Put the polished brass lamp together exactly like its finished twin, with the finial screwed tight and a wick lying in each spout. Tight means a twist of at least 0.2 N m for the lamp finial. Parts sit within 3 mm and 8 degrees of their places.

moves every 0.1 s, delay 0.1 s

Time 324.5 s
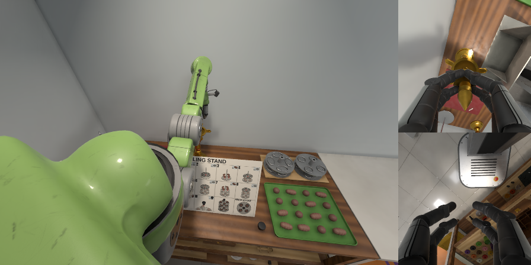C542 R560711221500600500436500577029t518477647i518523646m482523646r482477647e511634163 L503622418500600500520500402000t518505646i518494646m482483646r482519645e490582345 E550542

Li500537472m500540475
Lt501474482
Lt501475483
L500498497500502500500
L500498496500514500500
L501498494500526500500
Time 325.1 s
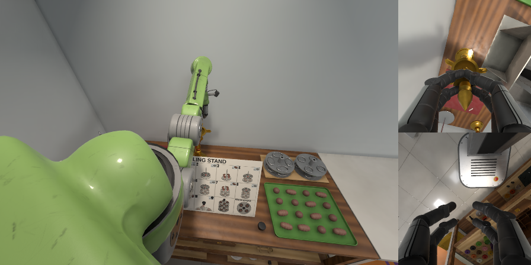C542 R560711221500600500436500577029t518477647i518523646m482523646r482477647e511634163 L503622417500600500519500402000t519503645i518494645m482484646r482519645e490582344 E550542

Re501501500 L500498494500523501500e500500497
hold
L500498497500502500500
hold
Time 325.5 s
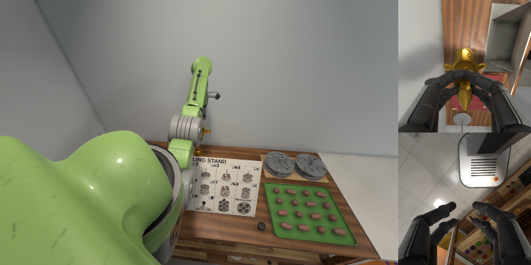C542 R560711221500600500436500577029t518477647i518523646m482523646r482477647e511634163 L503622416500600500492500400000t519503645i518494645m482484646r482519645e490582343 E550542

hold
hold
hold
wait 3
L499498495500515500500
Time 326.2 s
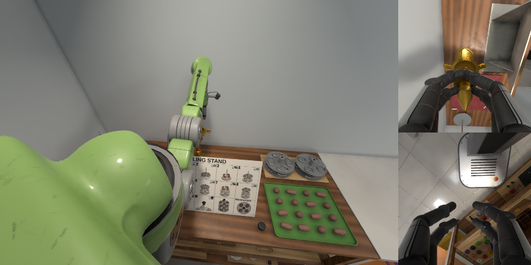C542 R560711221500600500436500577029t518477647i518523646m482523646r482477647e511634163 L503622416500600500492500400000t519503645i518494645m482484646r482519645e490582343 E550542

L499498494500528500500e500502498
L499498494500523500500e500501499
Le500500500
hold
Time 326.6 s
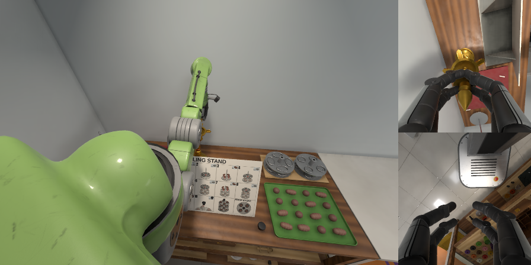C542 R559711221500600500436500577029t518477647i518523646m482523646r482477647e511634163 L503622415501600500466500406000t519503645i518494645m482484646r482518645e490583343 E550542

hold
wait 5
Lt500478486i500533477m500536479r500465481
Lt500495495i500514491m500519491r500481492
Lt500516501i500489500m500498499r500501500
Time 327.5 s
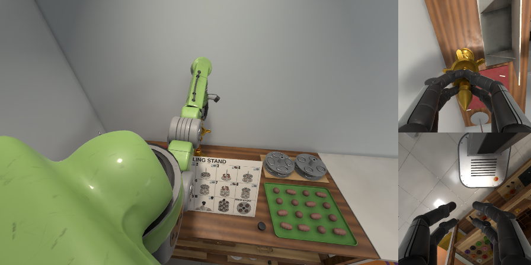C542 R559711221500600500436500577029t518477647i518523646m482523646r482477647e511634163 L503622415501600500466500406000t519503645i518494645m482484646r482518645e490583343 E550542

Lt500522502i500479502m500490501r500508502
L500498498m500489501r500510502
Lt500511501m500490501r500509501
Lm500496500r500503500
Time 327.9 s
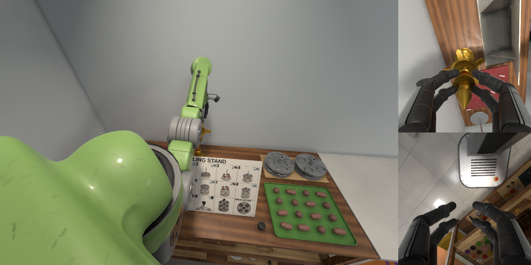C542 R560711221500600500436500577029t518477647i518523646m482523646r482477647e511634163 L503622415500600500466500406028t518523646i518479646m482476646r482524647e490583343 E550542

Lm500499500
Lm500501500
Li500499500m500501500
L499498497m500501500
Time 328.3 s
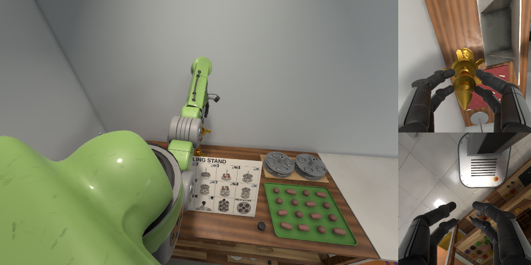C542 R560711221500600500436500577029t518477647i518523646m482523646r482477647e511634163 L503622415500600500466500406037t518527647i518474647m482472647r482528647e490583343 E550542

hold
L499498498
hold
hold
L500498498
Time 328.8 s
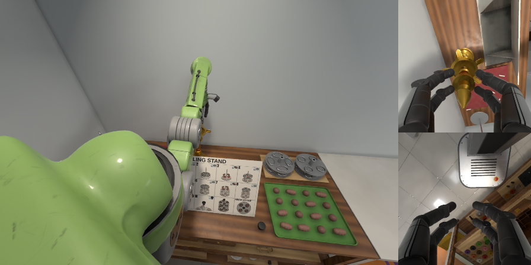C542 R560711221500600500436500577029t518477647i518523646m482523646r482477647e511634163 L503621415500600500466500406038t518527647i518473647m482473647r482528647e490583343 E550542

hold
hold
hold
L500500498t500497500i500503500m500503500r500497500
Lt500495500i500505500m500505500r500495500
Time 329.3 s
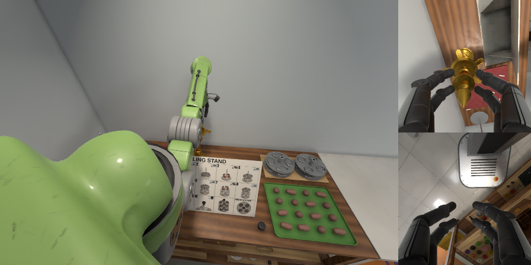C542 R560711221500600500436500577029t518477647i518523646m482523646r482477647e511634163 L503621415500600500466500406038t518527647i518473647m482473647r482528647e490583343 E550542

L501500498i500505500m500505500r500495500
Lt500495500i500505500m500505500r500495500
L500499498t500495500i500505500m500505500r500495500
L499499498501502500500t500495500i500505500m500505500r500495500
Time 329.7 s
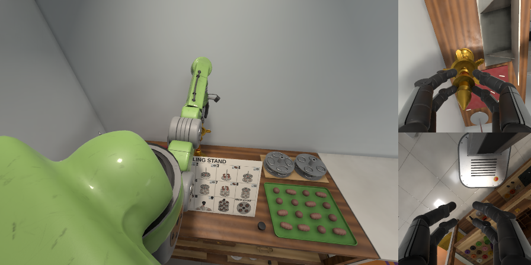C542 R560711221500600500436500577029t518477647i518523646m482523646r482477647e511634163 L503622415500600500466500406026t518521646i518479647m482478647r482522647e490583343 E550542

L499499497501512500500t500495500i500505500m500505500r500495500
Re500501500 L498499495500521500500t500495500i500505500m500500499r500495500e499499497
L498499496500516500500t500495500i500505500m500499500r500499500e500497498
Lt500495500i500506500
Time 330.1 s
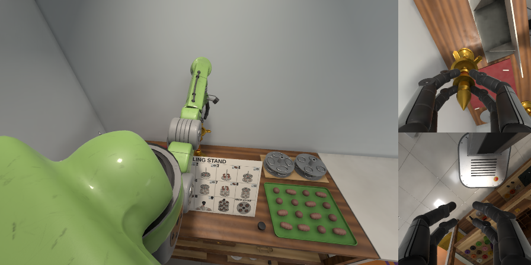C542 R560711221500600500436500577029t518477647i518523646m482523646r482477647e511634163 L503621414500600500448500414014t518515646i518485647m482479647r482518647e490584342 E550542

L500499499500501500500t500495500i500506500m500501500
Lt500495500i500506499
Lt500495500i500506499
L500499498t500495500i500505500
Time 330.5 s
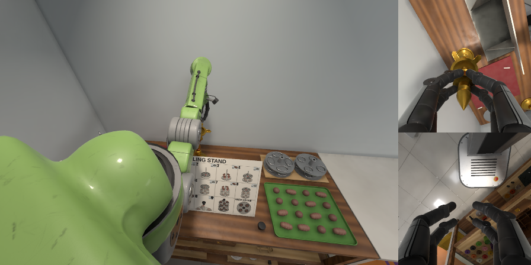C542 R560711222500600500436500577029t518477647i518523646m482523646r482477647e511634163 L503621414500600500446500416001t518508646i518491647m482479647r482519647e490583342 E550542

Lt500498499i500504498m500506498r500493498
L500499498500501500500t500490494i500516491m500520492r500480492
L499499497500513500500t500480487i500530480m500534483r500466482
L497499495500526500500t500473481i500537471m500543474r500458473e499502497
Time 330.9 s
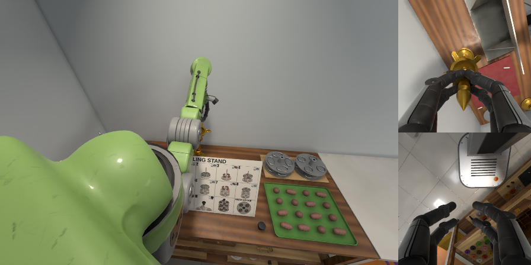C542 R560711221500600500436500577029t518477647i518523646m482523646r482477647e511634163 L503622414500600500445500417000t518506646i518495645m482481646r482517647e490583342 E550542

L497498495501523500500t500474482i500537472r500458473e499502497
L498498496501511500500t500475483i500536473m500541475e499501499
Lr500459474e500500500
hold
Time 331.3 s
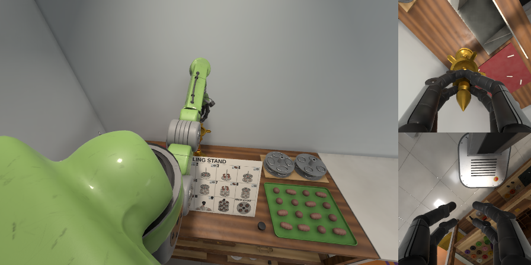C542 R559711221500600500436500577029t518477647i518523646m482523646r482477647e511634163 L502622413500600500425501434000t518504645i518495645m482481646r482516646e489584341 E550542

hold
hold
hold
hold
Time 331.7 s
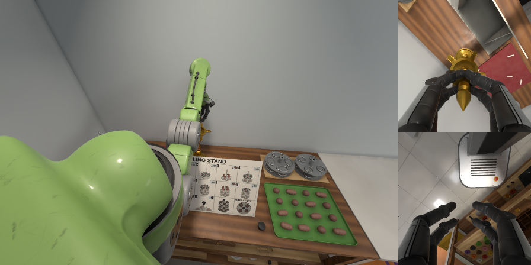C542 R559711221500600500436500577029t518477647i518523646m482523646r482477647e511634163 L502622413500600500425501433000t518504645i518495645m482481646r482516646e489584340 E550542

hold
hold
L498498496500516500500e500499500
L497498495500529501500e499501500
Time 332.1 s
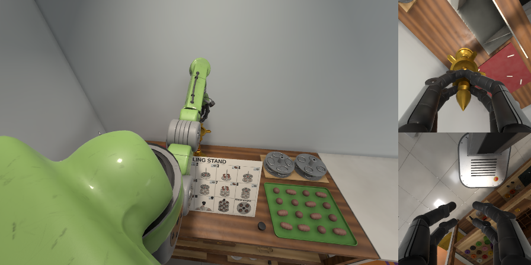C542 R560711221500600500436500577029t518477647i518523646m482523646r482477647e511634163 L502622413500600500424501435000t518504645i518495645m482481646r482516646e489584340 E550542

L497498496500522501500e499501499
L499498497500509500500
hold
hold
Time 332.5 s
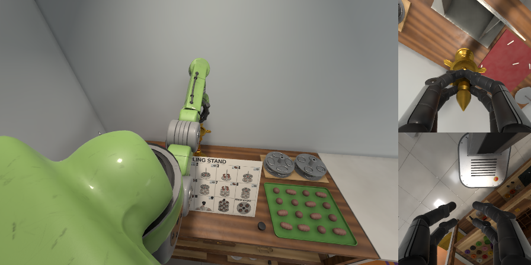C542 R560711221500600500436500577029t518477647i518523646m482523646r482477647e511634163 L501622412500600500410500457000t518504645i518495645m482482646r482516646e489584340 E550542

hold
hold
hold
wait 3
L497498497501516500500
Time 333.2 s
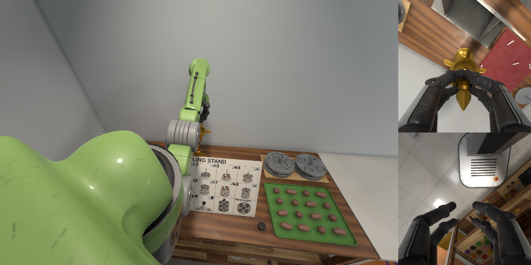C542 R560711221500600500436500577029t518477647i518523646m482523646r482477647e511634163 L501622412500600500410500457000t518504645i518495645m482481646r482516646e489584340 E550542

Re501501500 L496498496501529500500e498500498
L496498497500523500500
hold
hold
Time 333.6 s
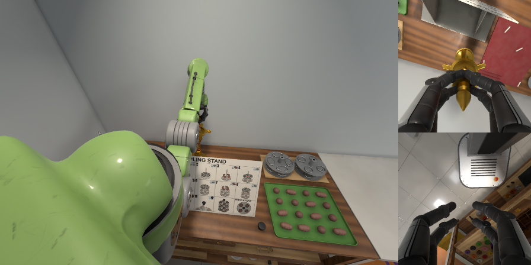C542 R559711221500600500436500577029t518477647i518523646m482523646r482477647e511634163 L500622412501600500401500483000t518504645i518495645m482481646r482516646e488584340 E550542

hold
hold
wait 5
L497498498501516500500
Re500501500 L495498498501529500500e498499499
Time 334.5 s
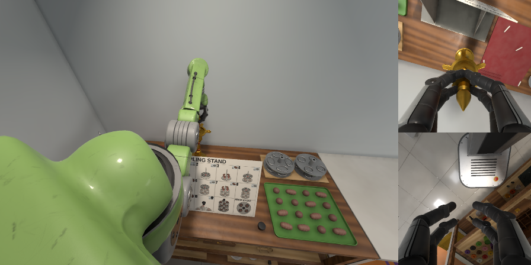C542 R559711221500600500436500577029t518477647i518523646m482523646r482477647e511634163 L500622412500600500401500483000t518504645i518495645m482481646r482516646e488584340 E550542

L496498498500522500500
L498498498500509501500
hold
hold
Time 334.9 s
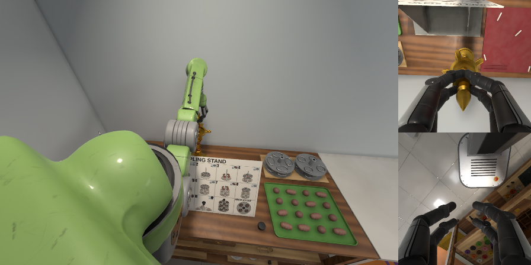C542 R559711221500600500436500577029t518477647i518523646m482523646r482477647e511634163 L498622412500600500401500511000t518504645i518495645m482481646r482516646e488584340 E550542

hold
hold
hold
hold
hold
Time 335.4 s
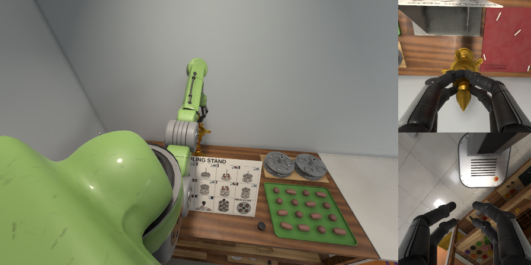C542 R559711221500600500436500577029t518477647i518523646m482523646r482477647e511634163 L498622412500600500401500511000t518504645i518495645m482481646r482516646e488584339 E550542

hold
L497498498500516500500
L495498499500529500500
L496498499500523500500e498501502
Le499499501
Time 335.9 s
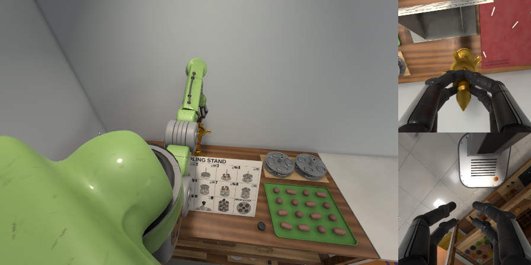C542 R559711221500600500436500577029t518477647i518523646m482523646r482477647e511634163 L497622412500600500405500530000t518504645i518495645m482481646r482516646e487585340 E550542

hold
hold
hold
hold
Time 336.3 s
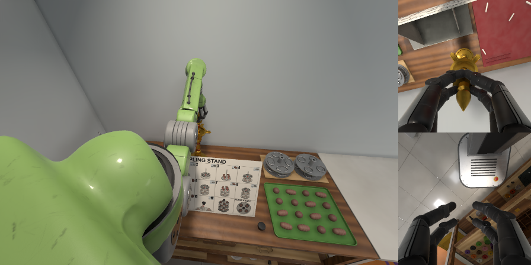C542 R559712221500600500436500577029t518477647i518523646m482523646r482477647e511634163 L497622412500600500407500537000t518504645i518495645m482481646r482516646e487585340 E550542

hold
hold
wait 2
L498498499501516500500e499498501
L496498500501529500500
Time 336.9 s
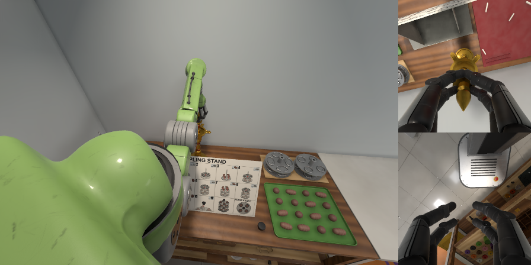C542 R559712221500600500436500577029t518477647i518523646m482523646r482477647e511634163 L497622412500600500408500539000t518504645i518495645m482481646r482516646e487585340 E550542

L496498500500523500500
L498498499500510500500
hold
hold
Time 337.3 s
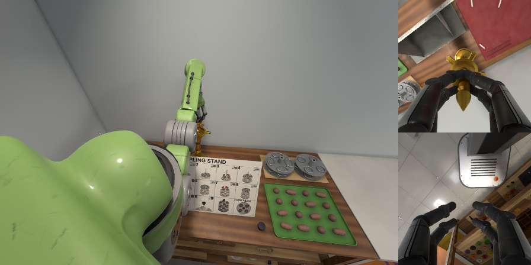C542 R559712221500600500436500577029t518477647i518523646m482523646r482477647e511634163 L496623413500600500422500562000t518504645i518495645m482481646r482516646e487585341 E550542

hold
hold
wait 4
Re500501500 L499498499500510500500e499497500
L498498500500518500500
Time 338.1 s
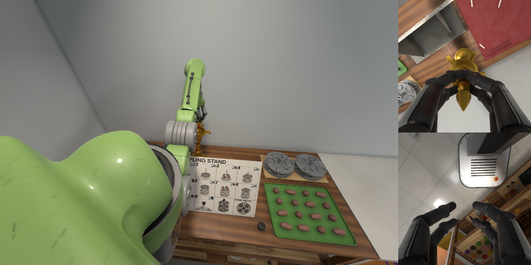C542 R559712221500600500436500577029t518477647i518523646m482523646r482477647e511634163 L496623413500600500422500563000t518504645i518495645m482482646r482516646e487585341 E550542

L498498500501515500500
hold
hold
hold
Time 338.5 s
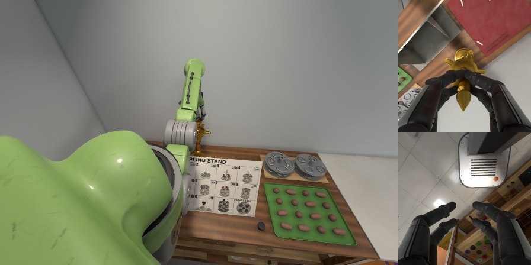C542 R560712221500600500436500577029t518477647i518523646m482523646r482477647e511634163 L496623414500600500433500574000t518504645i518495645m482481646r482516646e487585341 E550542

hold
hold
hold
hold
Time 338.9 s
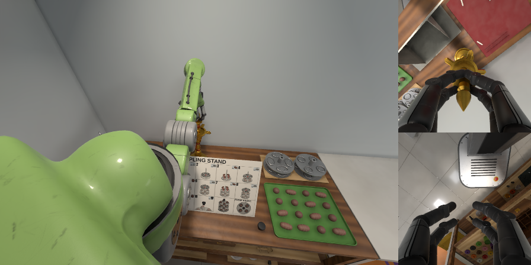C542 R559712221500600500436500577029t518477647i518523646m482523646r482477647e511634163 L496623414500600500433500574000t518504645i518495645m482481646r482516646e487585341 E550542

hold
hold
Re500501500 L499498499500511500500e499495500
L498498500500519500500
L498498500500515500500
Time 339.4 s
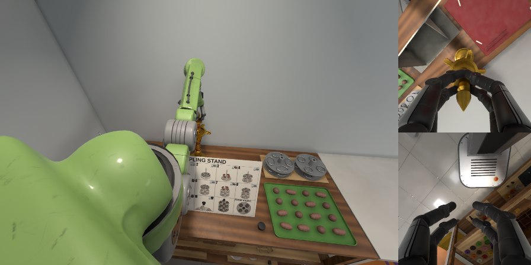C542 R560712221500600500436500577029t518477647i518523646m482523646r482477647e511634163 L495622414500600500440500580000t518504645i518495645m482482646r482516646e487584341 E550542

hold
hold
hold
hold
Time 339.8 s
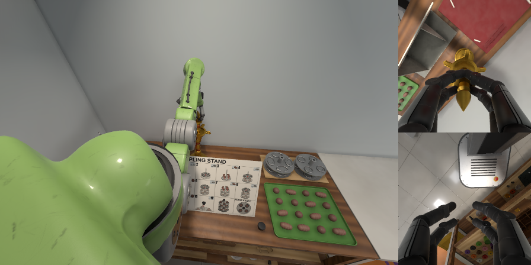C542 R559712221500600500436500577029t518477647i518523646m482523646r482477647e511634163 L495622414500600500447500585000t518504645i518495645m482481646r482516646e486584342 E550542

hold
hold
hold
hold
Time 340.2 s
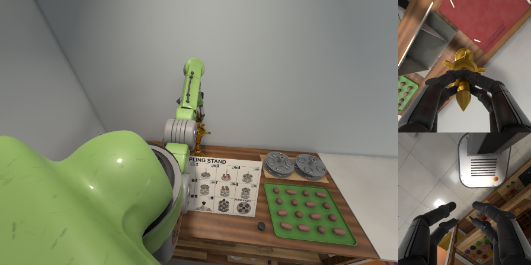C542 R559712221500600500436500577029t518477647i518523646m482523646r482477647e511634163 L495622414500600500447500585000t518504645i518495645m482481646r482516646e486584342 E550542

L499498499500511500500
L499498500500519500500e499499503
L499498500501515500500
hold
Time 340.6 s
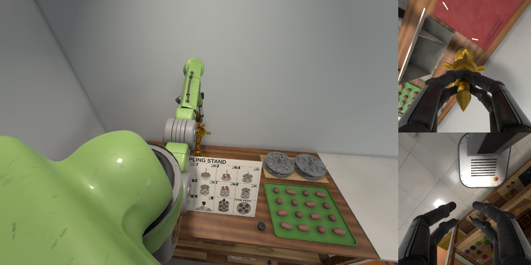C542 R559712221500600500436500577029t518477647i518523646m482523646r482477647e511635163 L495623415500600500461500592000t518504645i518495645m482481646r482516646e486584342 E550542

hold
hold
hold
hold
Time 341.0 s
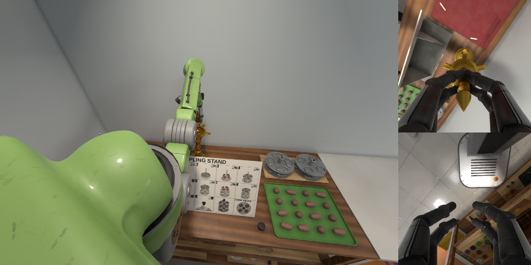C542 R560712221500600500436500577029t518477647i518523646m482523646r482477647e511634163 L495623415500600500462499593000t518504645i518495645m482481646r482516646e486585342 E550542

hold
hold
hold
hold
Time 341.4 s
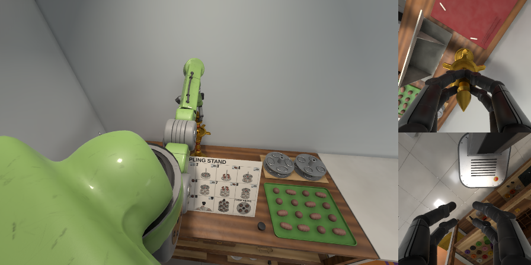C542 R560712221500600500436500577029t518477647i518523646m482523646r482477647e511634163 L495623415500600500462499593000t518504645i518495645m482482646r482516646e486585342 E550542

L499498500500511500500
Re500501500 L499498501500519500500e499495502
L499498500500515500500
hold
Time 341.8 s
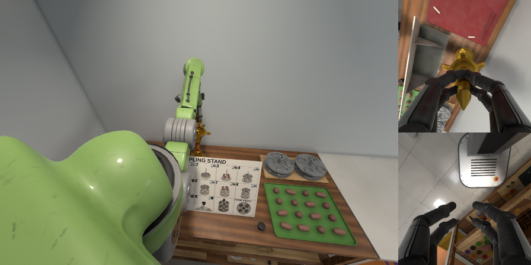C542 R559712221500600500436500577029t518477647i518523646m482523646r482477647e511634163 L495623416500600500477500597000t518504645i518495645m482482646r482516646e486584343 E550542

hold
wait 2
L498498498500501500500
hold
hold
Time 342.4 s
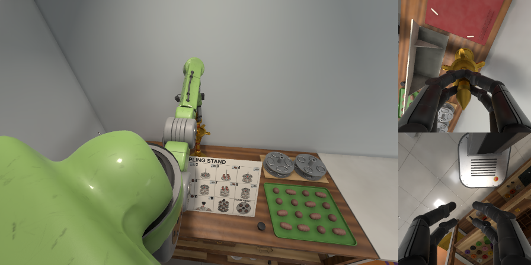C542 R559712221500600500436500577029t518477647i518523646m482523646r482477647e511634163 L495622416500600500479500598000t518504645i518495645m482482646r482516646e486583342 E550542

hold
hold
L498498499500510500500
L499498500500518500500
L499498500500515500500
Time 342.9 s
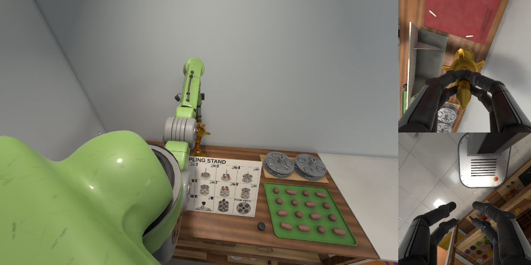C542 R559712221500600500436500577029t518477647i518523646m482523646r482477647e511634163 L495622416500600500488500599000t518504645i518495645m482482646r482516646e486583343 E550542

hold
hold
hold
hold
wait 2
